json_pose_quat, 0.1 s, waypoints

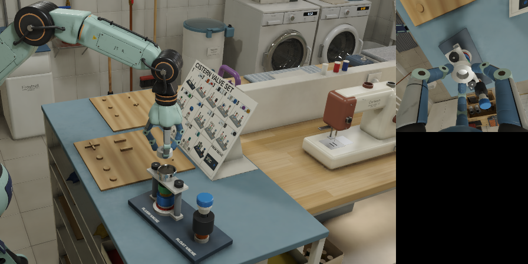R 507 -299 206, 0 0 -100, 73 -68 0, 40, tips 0 -27 146, 25 15 146, -24 14 146. Base. Camera 102 -1386 902, 37 79 -48, 92 -39 6
{"arm": {"position": [0.507, -0.299, 0.206], "rotation": [0.002, -0.918, -0.397, -0.001], "gripper": 0.040, "thumb": [0.000, -0.027, 0.146], "index": [0.025, 0.015, 0.146], "middle": [-0.024, 0.014, 0.146]}, "base": [0.000, 0.000, 0.000]}

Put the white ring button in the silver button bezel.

{"arm": {"position": [0.507, -0.326, 0.201], "rotation": [0.000, -0.919, -0.393, 0.002], "gripper": 0.026, "thumb": [0.000, -0.016, 0.142], "index": [0.012, 0.006, 0.140], "middle": [-0.011, 0.006, 0.141]}, "base": [0.000, 0.001, 0.000]}
